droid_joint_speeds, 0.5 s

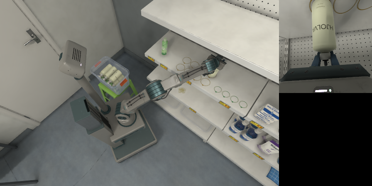R joints 31 35 35 70 13 25 -38, 817 -49 1050, 84 25 -48, -29 96 0, 28. Torso joints 330. Base. Camera 83 -446 1890, 13 45 -88, 90 -43 -9

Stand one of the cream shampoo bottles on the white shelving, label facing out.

[0.00, 0.00, 0.00, 0.01, 0.00, -0.01, -0.01, 0.99, 0.000, 0.000, 0.000, 0.000]
